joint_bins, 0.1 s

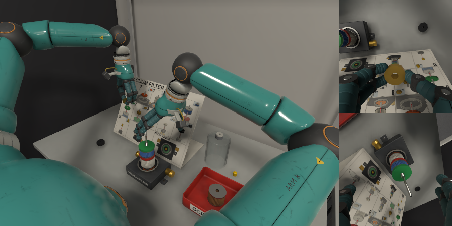R joints 109 53 -53 114 103 -84 -56, 413 5 222, 8 39 -92, -82 55 16, 126, tips 0 -75 145, 12 74 146, -12 74 146. L joints 147 69 -114 91 -55 86 115, 507 223 238, -1 0 -100, 29 96 0, 23, tips 0 21 145, 12 -20 146, -12 -19 146. Torso joints 427. Base. Camera 0 -261 563, 76 43 -50, 49 -87 0

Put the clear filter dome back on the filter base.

130 135 128 124 131 127 159 255 128 128 128 128 128 128 128 128 128 131 124 131 138 131 124 141 17 128 128 128 128 128 128 128 128 128 128 128 128 128
